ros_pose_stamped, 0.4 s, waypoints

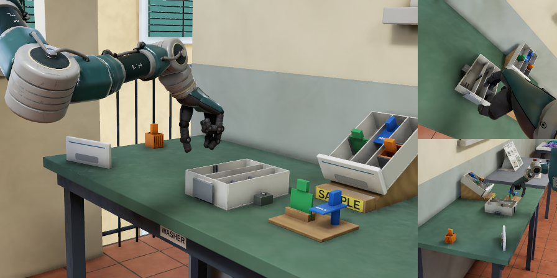R 495 -169 137, 0 0 -100, 91 41 0, 45, tips 15 17 124, 24 77 125, 7 77 125, -10 40 66, -21 39 59. Base. Camera 196 -1327 395, 26 94 -20, 96 -26 2
pose: {position: {x: 0.4947, y: -0.1694, z: 0.1369}, orientation: {x: -0.541, y: -0.841, z: -0.001, w: 0.002}}
gripper: {position: 0.0450}
thumb: {thumb_x: 0.0150, thumb_y: 0.0168, thumb_z: 0.1244}
index: {index_x: 0.0242, index_y: 0.0767, index_z: 0.1251}
middle: {middle_x: 0.0067, middle_y: 0.0768, middle_z: 0.1254}
ring: {ring_x: -0.0097, ring_y: 0.0401, ring_z: 0.0657}
little: {little_x: -0.0214, little_y: 0.0391, little_z: 0.0595}
base: {forward: 0.0000, left: 0.0000, turn_left: 0.000}

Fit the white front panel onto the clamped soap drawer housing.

pose: {position: {x: 0.4244, y: -0.0411, z: 0.1495}, orientation: {x: -0.501, y: -0.865, z: -0.002, w: 0.003}}
gripper: {position: 0.0448}
thumb: {thumb_x: 0.0151, thumb_y: 0.0165, thumb_z: 0.1245}
index: {index_x: 0.0241, index_y: 0.0768, index_z: 0.1251}
middle: {middle_x: 0.0067, middle_y: 0.0761, middle_z: 0.1259}
ring: {ring_x: -0.0097, ring_y: 0.0400, ring_z: 0.0657}
little: {little_x: -0.0212, little_y: 0.0391, little_z: 0.0596}
